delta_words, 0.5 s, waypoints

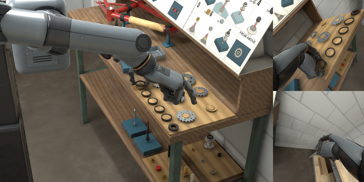R 98 731 1027, 9 100 -1, 99 -9 -12, 0, tips 35 77 95, 30 110 121, 6 40 65, -13 38 60. L 23 1056 1644, -1 100 0, -100 -1 3, 37, tips 17 -16 123, 26 -70 125, 6 -69 125, -13 -41 60. Base. Camera 1094, 0 56 83, 100 0 0

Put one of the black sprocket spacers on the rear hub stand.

R right 0t500500500i500499500m500500500r500500500 L left 1 up 35 away 3 close 15t500493499i500502500m500503499r500500499 B500500500
